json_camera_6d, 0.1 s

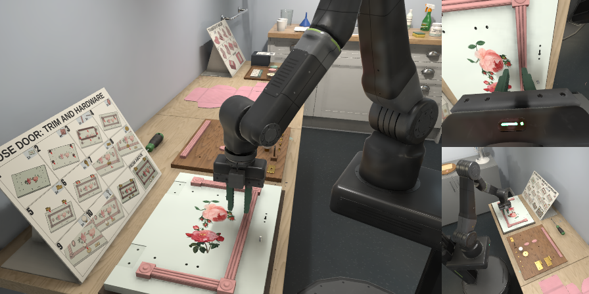R 42 137 803, 0 89 46, 97 12 -22, 27. Base. Camera 545, 0 -89 -46
{"arm": {"position": [0.042, 0.137, 0.803], "rotation": [0.245, -0.446, 0.861, 0.970, 0.115, -0.216], "gripper": 0.027}, "base": [0.000, 0.000, 0.000]}

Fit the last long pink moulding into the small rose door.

{"arm": {"position": [0.029, 0.112, 0.845], "rotation": [0.245, -0.449, 0.860, 0.970, 0.115, -0.216], "gripper": 0.032}, "base": [0.000, 0.000, 0.000]}
